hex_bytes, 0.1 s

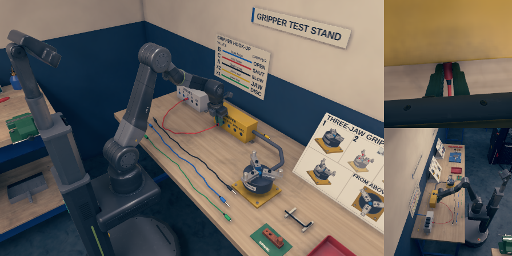R 133 851 1222, 15 98 11, 60 0 -80, 13. Base. Camera 1764, -1 59 81, 100 2 0

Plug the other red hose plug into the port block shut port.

82D808805800800800FFF800800800
